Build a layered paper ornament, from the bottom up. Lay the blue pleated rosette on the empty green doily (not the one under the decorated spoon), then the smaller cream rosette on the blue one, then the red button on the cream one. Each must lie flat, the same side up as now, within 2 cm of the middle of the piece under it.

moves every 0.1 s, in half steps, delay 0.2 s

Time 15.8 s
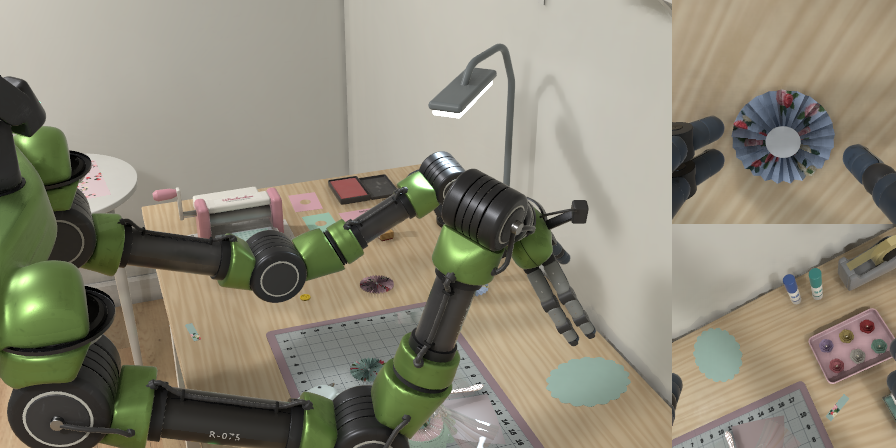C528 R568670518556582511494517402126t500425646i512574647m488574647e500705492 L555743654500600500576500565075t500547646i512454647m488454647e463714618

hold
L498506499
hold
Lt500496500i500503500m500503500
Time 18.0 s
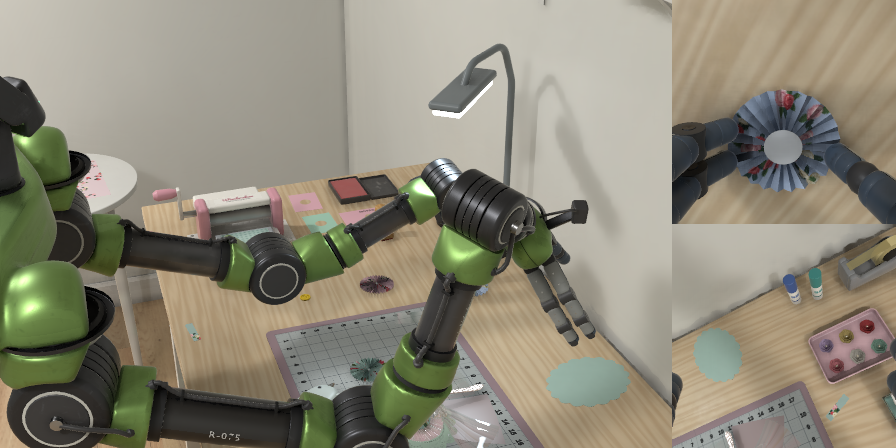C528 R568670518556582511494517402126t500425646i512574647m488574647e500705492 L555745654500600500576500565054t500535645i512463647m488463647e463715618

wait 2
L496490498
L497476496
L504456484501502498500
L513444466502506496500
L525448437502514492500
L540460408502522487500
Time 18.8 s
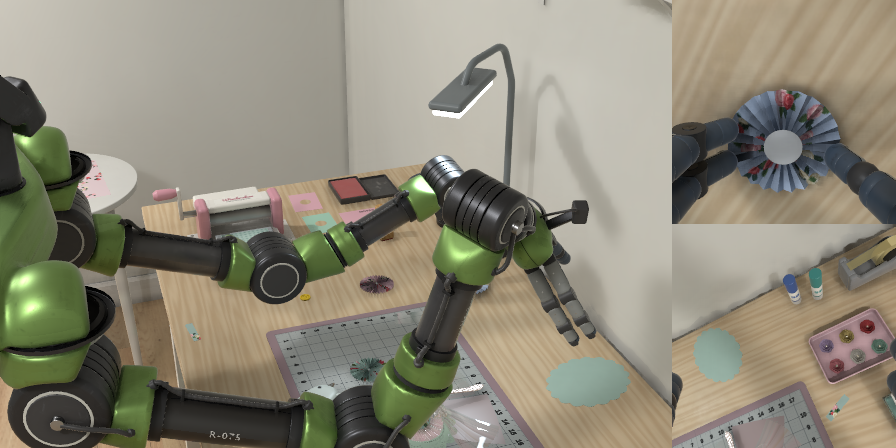C528 R568670518556582511494517402126t500425646i512574647m488574647e500705492 L556742653500600500576500565054t500535645i512463647m488463647e464713617

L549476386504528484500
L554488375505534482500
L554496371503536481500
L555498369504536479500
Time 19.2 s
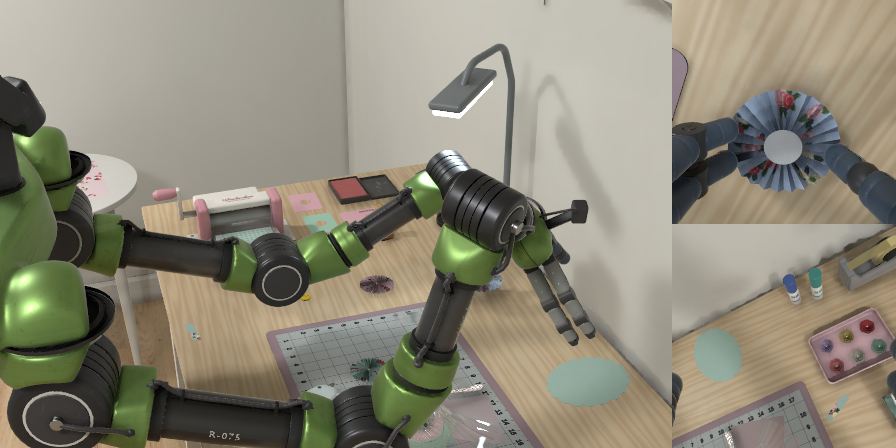C528 R568670518556582511494517402126t500425646i512574647m488574647e500705492 L562736638507600501583494555054t500535645i512463647m488463647e466714610

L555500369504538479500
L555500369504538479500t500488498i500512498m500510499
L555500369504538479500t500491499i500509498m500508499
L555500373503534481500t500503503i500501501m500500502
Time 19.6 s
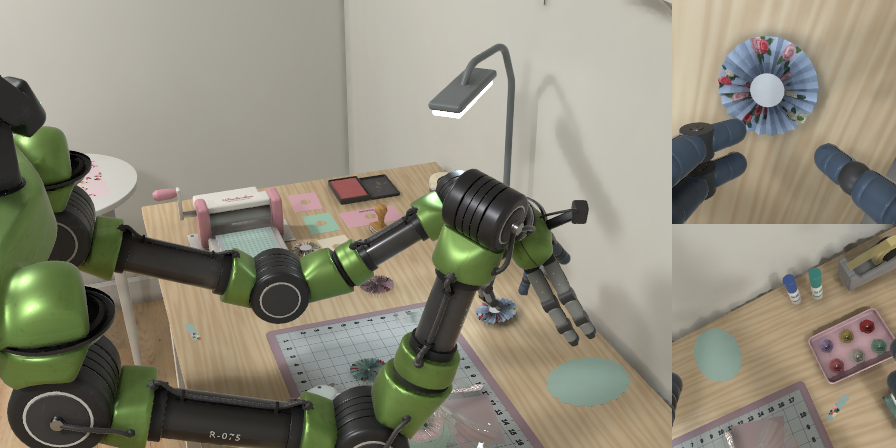C528 R568670518556582511494517402126t500425646i512574647m488574647e500705492 L572736618517598501592483537035t500524642i512472646m488472645e466715600

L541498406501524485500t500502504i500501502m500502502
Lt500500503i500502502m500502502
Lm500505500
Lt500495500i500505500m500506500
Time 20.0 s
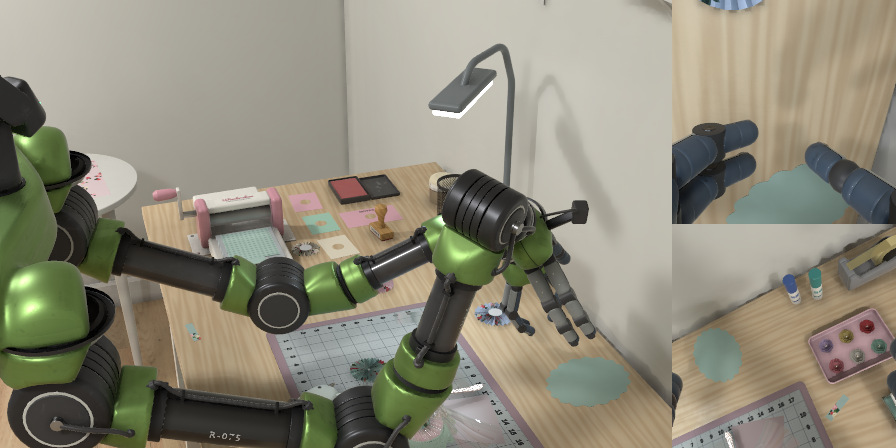C528 R568670518556582511494517402126t500425646i512574647m488574647e500705492 L581736599526597499595475520030t500523645i512475646m488476647e467714594

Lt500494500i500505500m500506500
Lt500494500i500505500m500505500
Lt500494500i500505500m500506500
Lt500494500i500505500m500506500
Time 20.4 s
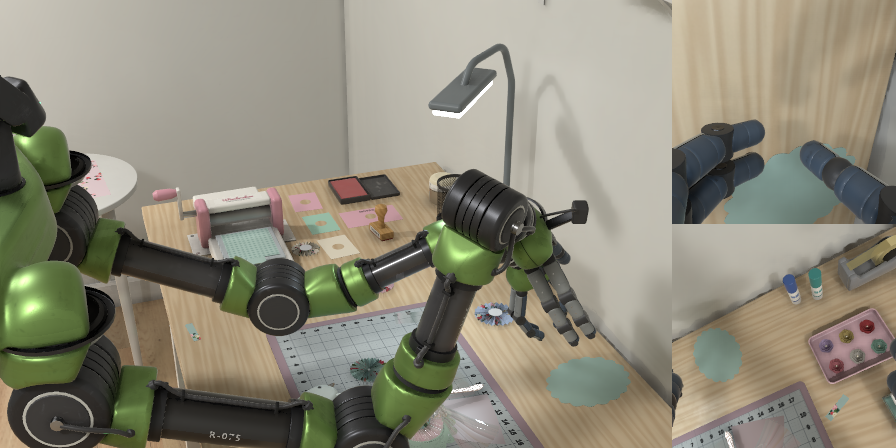C528 R568670518556582511494517402126t500425646i512574647m488574647e500705492 L581736598527596498594473519018t500517646i512481647m488482647e467714594

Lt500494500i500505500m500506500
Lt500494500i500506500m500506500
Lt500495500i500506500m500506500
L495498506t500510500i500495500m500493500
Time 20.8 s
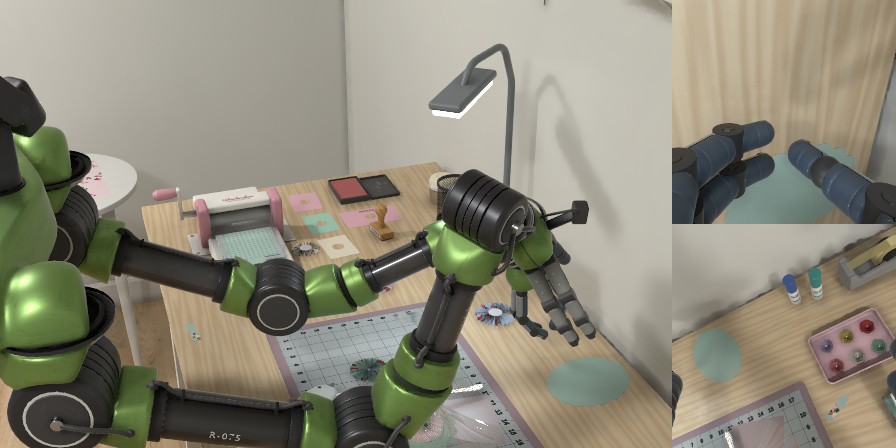C528 R568670518556582511494517402126t500425646i512574647m488574647e500705492 L581736598528596498594473519005t500510646i512487647m488489647e467714594

L488498514t500520500i500485500m500483500
L481498529499498502500t500525500i500477500m500478500
L475500541500494504500t500525500i500474500m500474500
L469500552500490509500t500522499i500477499m500476499
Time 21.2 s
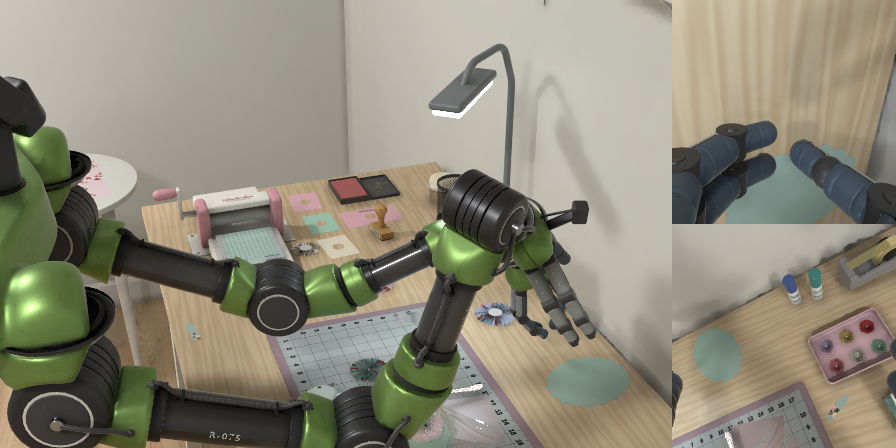C528 R568670518556582511494517402126t500425646i512574647m488574647e500705492 L580736599528596498594473519023t500521646i512480647m488481647e466716595

L467500557498484513500m500484499
L468500560498480517500
L468500560497476519500i500497500
L466500559497476519500
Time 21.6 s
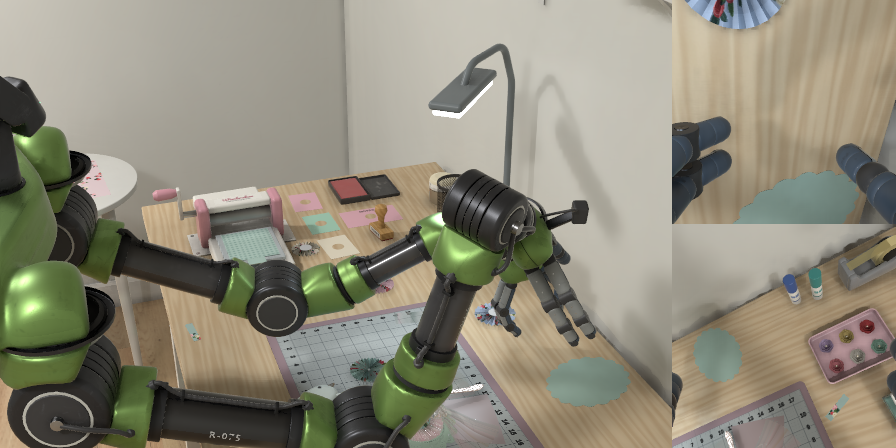C528 R568670518556582511494517402126t500425646i512574647m488574647e500705492 L576736607523597499594478525072t500545645i512456646m488456647e466716598

L465502561499476520500
L465504561499476520500
L466506559499476520500
L466508559497478519500
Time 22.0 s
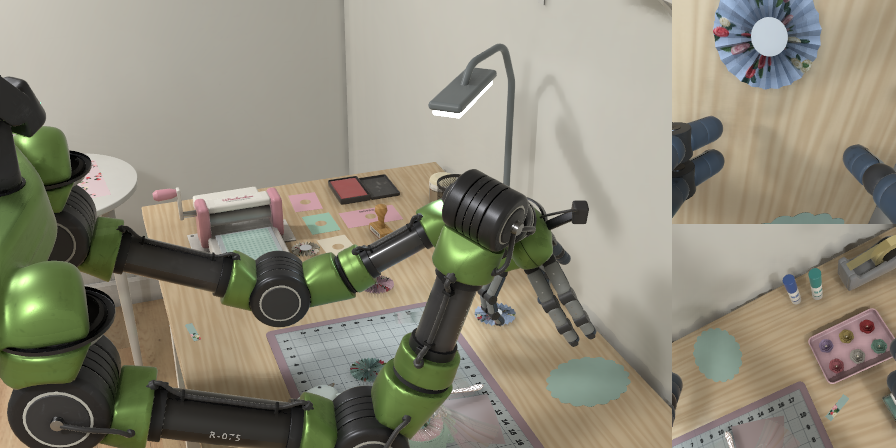C528 R568670518556582511494517402126t500425646i512574647m488574647e500705492 L571737616513599500592488537075t500547645i512454646m488455646e467713602

L468512555498480517500
L472520546498486513500
L481522533
L488520519500496504500
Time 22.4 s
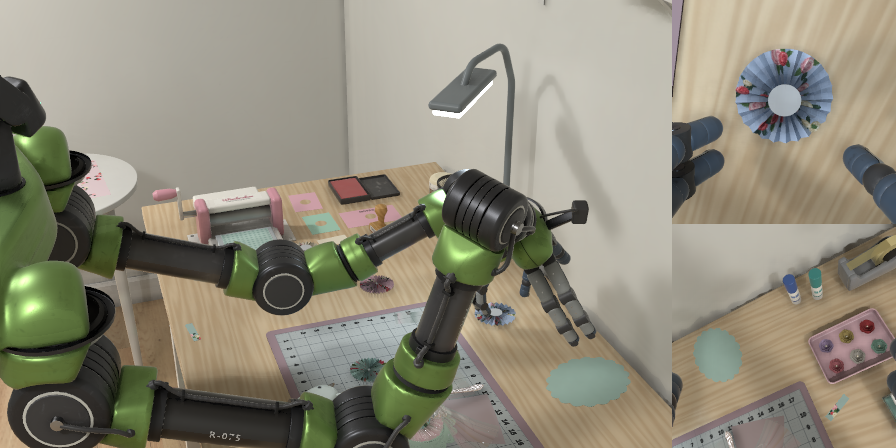C528 R568670518556582511494517402126t500425646i512574647m488574647e500705492 L566738626502600500587498548075t500547645i512454646m488454646e467711605

hold
L496506504
hold
hold
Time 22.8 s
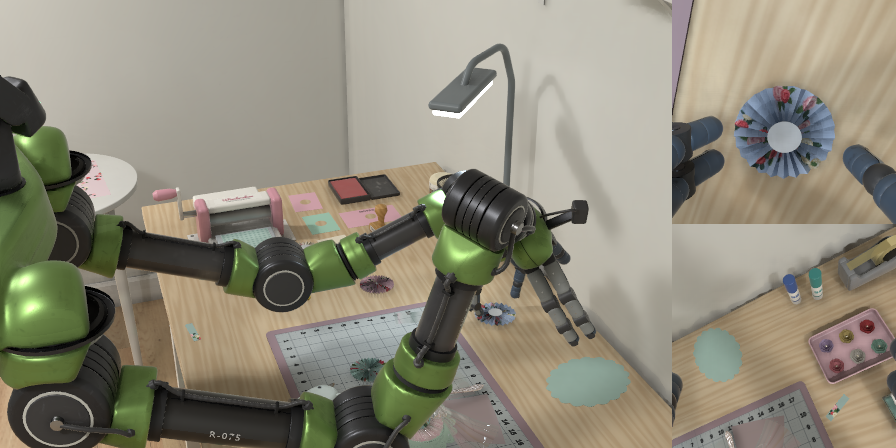C528 R568670518556582511494517402126t500425646i512574647m488574647e500705492 L564742629500600500586500551075t500547645i512454646m488454646e467711606

hold
L497508496
L498516495
L500522496
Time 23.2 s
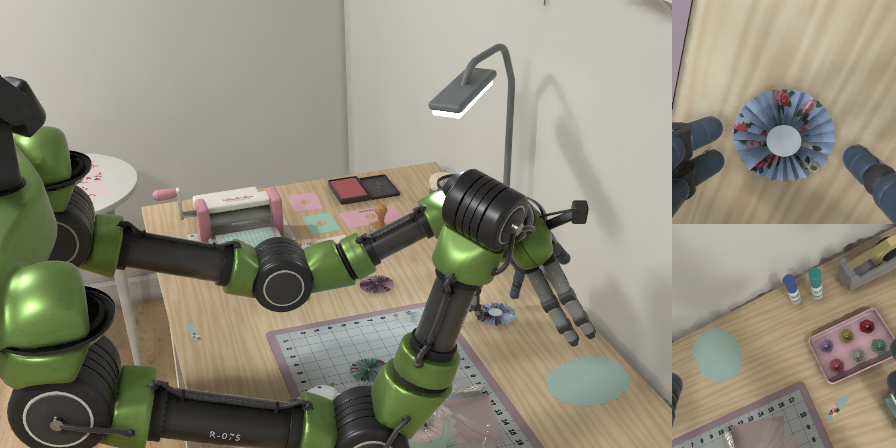C528 R568670518556582511494517402126t500425646i512574647m488574647e500705492 L564742629500600500586500551075t500547645i512454646m488454646e467711606

L499520497
L498514499
hold
hold
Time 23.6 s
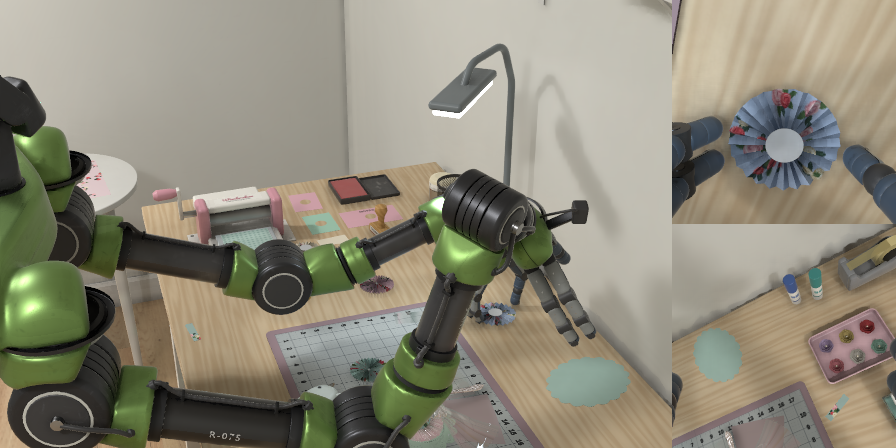C528 R568670518556582511494517402126t500425646i512574647m488574647e500705492 L564746628499600500586501551075t500547645i512454646m488454646e467712606

Lt500495500i500504500m500505500
Li500505500
Lt500495500i500505500m500505500
Lt500495500i500505500m500505500
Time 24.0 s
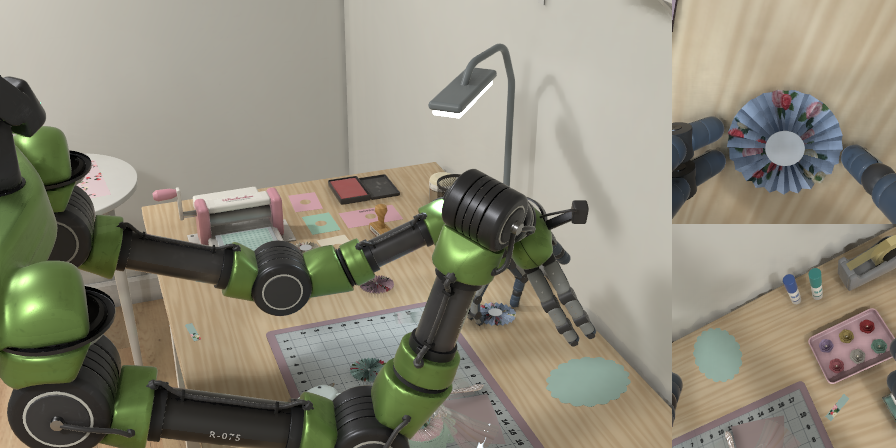C528 R568670518556582511494517402126t500425646i512574647m488574647e500705492 L564746628500600500586500551069t500543645i512456646m488458646e467713606

Lt500499500i500505500m500505500
Lt500499500i500501500m500501500
Lt500494500i500503500m500503500
Lt500492500i500505500m500505500
Lt500492500i500506500m500506500
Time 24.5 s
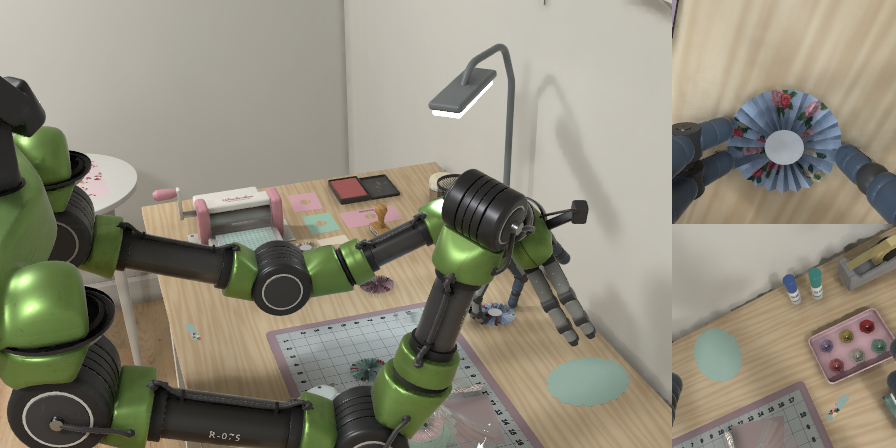C528 R568670518556582511494517402126t500425646i512574647m488574647e500705492 L564746628500600500586500551063t500540645i512460647m488461646e467713606

Lt500492499i500507499m500507499
Lt500492498i500508499m500508499
Lt500491498m500508499
Li500508499m500509499
Lt500490498i500509499m500510499
Lt500489498i500510499
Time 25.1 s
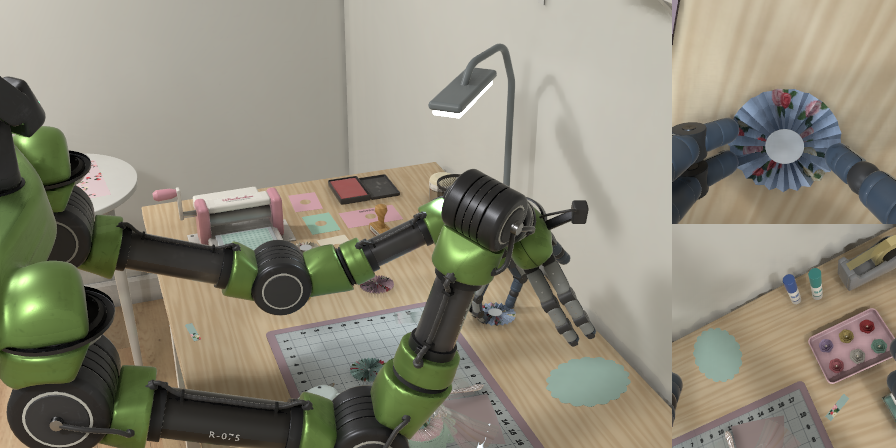C528 R568670518556582511494517402126t500425646i512574647m488574647e500705492 L564745628499600500586501551054t500535645i512464646m488464647e467712606

Lt500488498m500511499
hold
L498496499
L497486501
L501472494501500498500
L506458483500502496500
L515454461502506492500
L527460438502514487500
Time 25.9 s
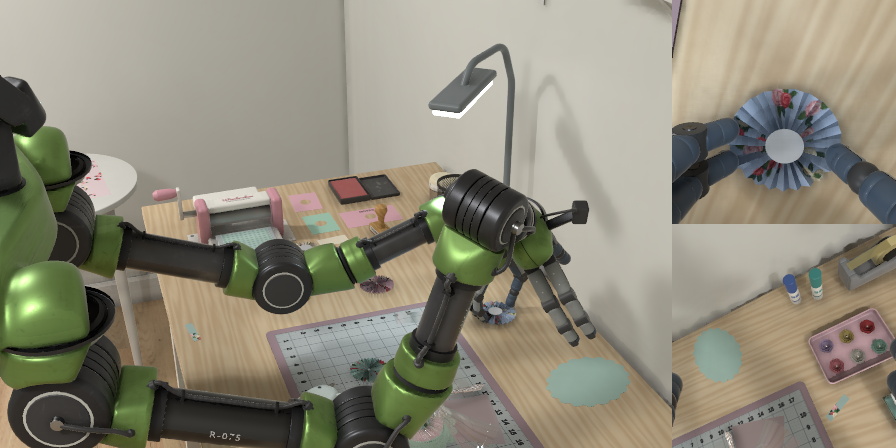C528 R568670518556582511494517402126t500425646i512574647m488574647e500705492 L565743628500600500586500551054t500535645i512464647m488464647e467711606

L537472418502520483500
L544482408501522480500
L545490402502524479500
L546496400502524479500
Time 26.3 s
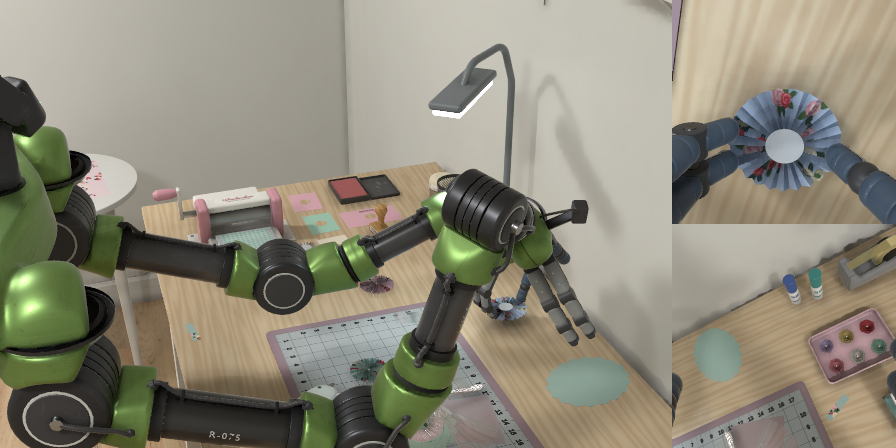C528 R568670518556582511494517402126t500425646i512574647m488574647e500705492 L569737618506600501590494544054t500535645i512464647m488464647e468710600

L547498398501526476500
L547498398501526476500
L548498401502524479500
L548498401501522480500
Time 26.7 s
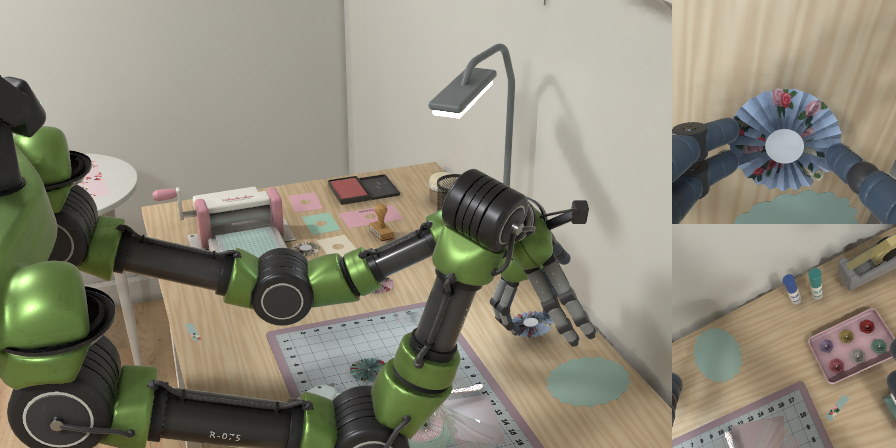C528 R568670518556582511494517402126t500425646i512574647m488574647e500705492 L578737602518598500593483531054t500535645i512464647m488464647e468711594

L545498406501516485500
L542498413501510489500
L533498427
L524498443
